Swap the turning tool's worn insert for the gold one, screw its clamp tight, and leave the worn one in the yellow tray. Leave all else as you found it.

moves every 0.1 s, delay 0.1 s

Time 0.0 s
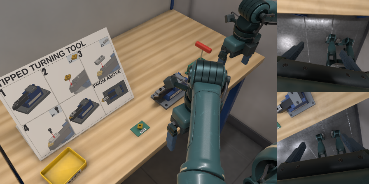C547 R579643410500600500585500552110e648611432 L535641341500600500585500552110e525596267

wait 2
L499500500500499500500
L498501499501496499500
L497502498502494498500
L496502498502492498500e500507493
L495502498503490497500e501508493
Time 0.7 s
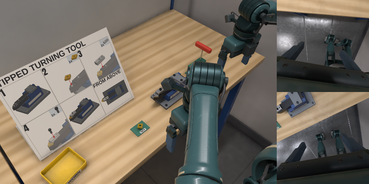C547 R579643410500600500585500552110e648611432 L535641341502600502583498556110e524598266

L495503498503488496500
L494505498503486495500
L494506499503485494500
L495507501504484494500
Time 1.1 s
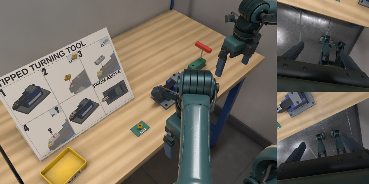C547 R579643410500600500585500552110e648611432 L532642340507600507571490570110e524604263

L496508502503484493500
L497509503503483492500e495522497
L498509506502483491500e492526500
L500510508501484490500e491526503
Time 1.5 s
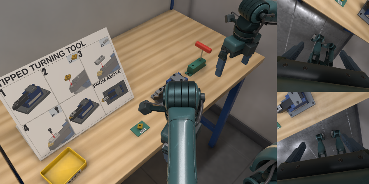C547 R579643410500600500585500552110e648611432 L530646341515598515549479585110e522613260

L502511510500484490500e490526507
L504510513500485491500e489524511
L505510516499486491500e487522514
L507509518497487492500
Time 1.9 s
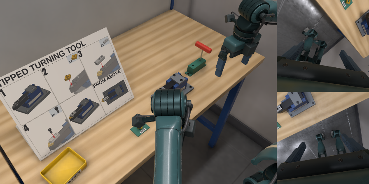C547 R579643410500600500585500552110e648611432 L531650345525595521524473593110e518625263

L509508519496488493500
Re501500500 L510507519495489494500e488511523
Re500500500 L511506520494489495500e489505525
L511504520493489497500e489502527
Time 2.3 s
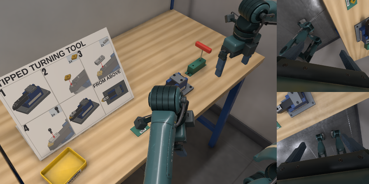C547 R579643410500600500585500552110e648611432 L535654354532593521503477597110e512632273

Re501499500 L511504519493490499500e491498527
Re502499500 L510503517493490501500e492493526
L509501516492490503500e494490526
Re501499500 L508501514492490504500e495486525
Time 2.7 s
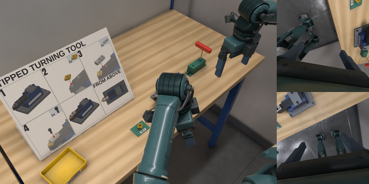C547 R579643410500600500585500552110e648610432 L540656363530594515485490598110e507630288

L506501513493490505500e497484522
L504500511494490506500e499482520
L502499509494490507500e500481518
L500499507495490508500e501482516
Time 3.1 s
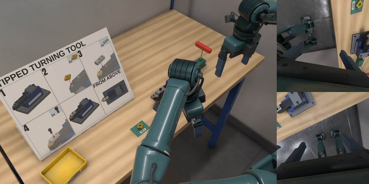C547 R579643410500600500585500552110e648610432 L542656368522597508472498596110e506624295

L499499506495491508500e502481514
L498499505496491507500e503482511
L497498504497492507500e503484508
L497498503498493506500e503486507
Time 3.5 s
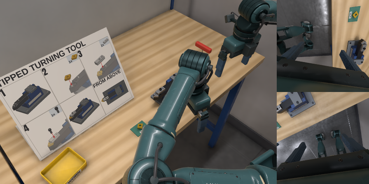C547 R579643410500600500585500552110e648610432 L542656371510599503458501591110e507616301

L497498502498494505500
L497498501499495504500e503491504
L498499501499497503500
hold
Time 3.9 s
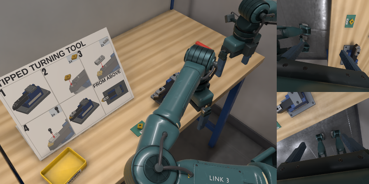C547 R579643410500600500585500552110e648610432 L540655372501600500449500586110e508610304

L500500500
L500500499500500500500
hold
L500500500
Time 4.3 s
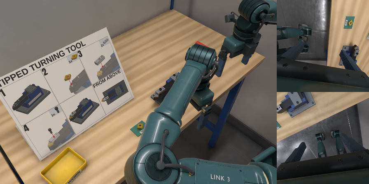C547 R579643410500600500585500552110e648610432 L540655372500600500449500586110e508610304

B501501501
B507504504
B517510510
B528517516
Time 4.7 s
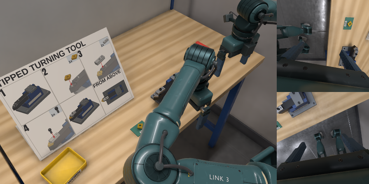C547 R577642410500600500585500553110e646610432 L538654372500600500448500585110e507610304

B538523522
B546528526
B551531529
B552532531
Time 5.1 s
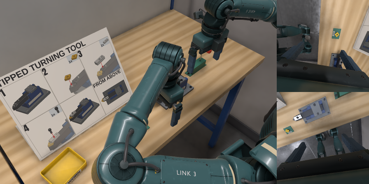C547 R548643416500600500580500559110e614610444 L513655374500600500441500581110e487610304

B551532531
B549530529
B543527525
B535522521
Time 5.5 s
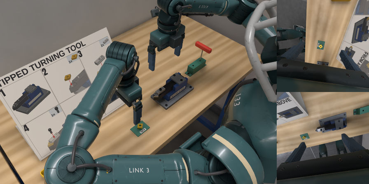C547 R521643419500600500575500566110e588610451 L488655374500600500435500576110e471610302

B526516515
B515509509
hold
hold
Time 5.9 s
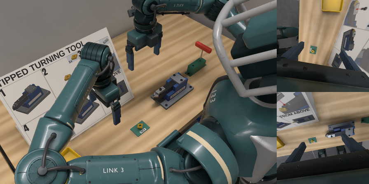C547 R506643419501600500573500569110e569610454 L476655373500600500432500573110e459610301

hold
hold
hold
hold
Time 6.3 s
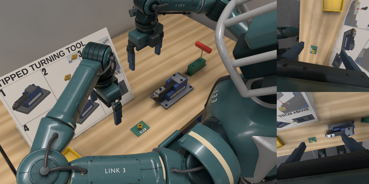C547 R507643419500600500573500569110e570610454 L477655373500600500432500573110e460610301

R507501505500510500460e512491505
R514504512500521500460e524481509
R522506518500532500460e531483513
R528507522500541500460e535491516
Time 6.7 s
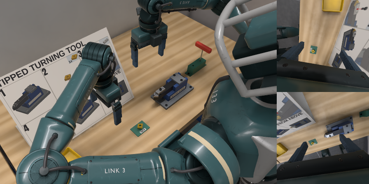C547 R513644424500600500589500545089e578605458 L477655373500600500432500573110e460610301

R532508525500545500460e538498518
R535509527499546500460e541500517
R536509527499546500465
R535509527500546500500
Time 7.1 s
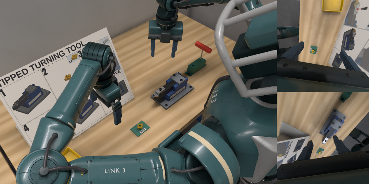C547 R526648434500600500599500486057e591604464 L477655373500600500432500573110e460610301

R534509528500546499500
R534509529500546499500
R535508529500546499500e542503504
R535508528500546500500e542504501
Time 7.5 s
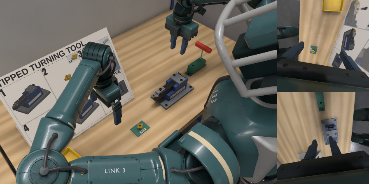C547 R541652446500600500566500425036e610606469 L477655373500600500432500573110e460610301

R535508527500545500500e541506499
R535507528500546499500
R535506527500546499500
R535506526500545500500
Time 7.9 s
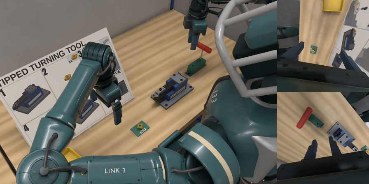C547 R558655460500600499493499400036e632610468 L477655373500600500432500573110e460610301

R531507524500545500500
R526507522500544499500
R519505516500536499500
R512503510500526499500e511501496
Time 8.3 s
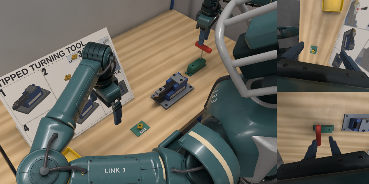C547 R569658469500600499440499420036e642614466 L477655373500600500432500573110e460610301

R506502505501514500500
hold
hold
hold
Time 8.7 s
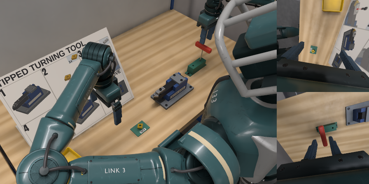C547 R571659471499600500426500432036e646615465 L477655373500600500432500573110e460610301

R499513500
R498527500
R499536499
R500539498
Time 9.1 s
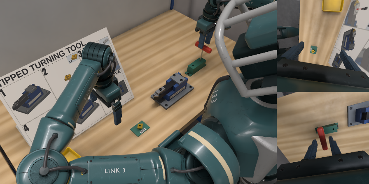C547 R571666471500600500427500432036e646617466 L477655373500600500432500573110e460610301

R500538499500500500500
R500534500
R500524500
R501516500
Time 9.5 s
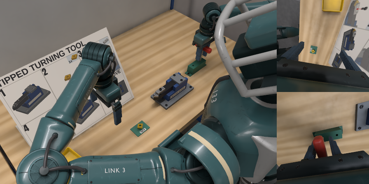C547 R571683470500600500427500432036e646622467 L477655373500600500432500573110e460610301

R501508500
hold
hold
R500499500500500500464
hold
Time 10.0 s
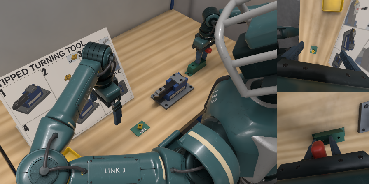C547 R571685470500600500427500432036e646623467 L477655373500600500432500573110e460610301

hold
hold
hold
hold
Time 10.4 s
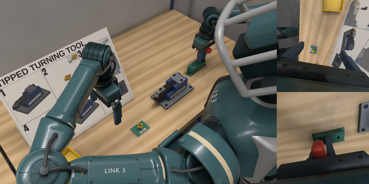C547 R571685470500600500427500432017e646623467 L477655373500600500432500573110e460610301

R499498501
R499487501e500492499
R500476500
R500472500
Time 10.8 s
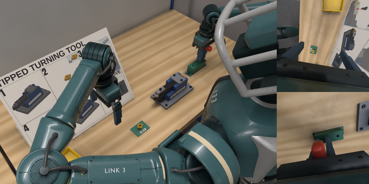C547 R571680471500600500427500432017e646621466 L477655373500600500432500573110e460610301

R500476501
R500486501
hold
R500499500
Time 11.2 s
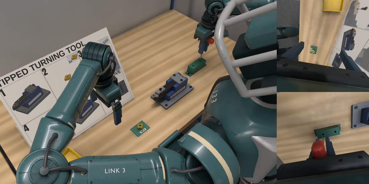C547 R571673471500600500427500432017e646619466 L477655373500600500432500573110e460610301

hold
R499498499
R495489495
R490478489500502500500
R483470480500509500500
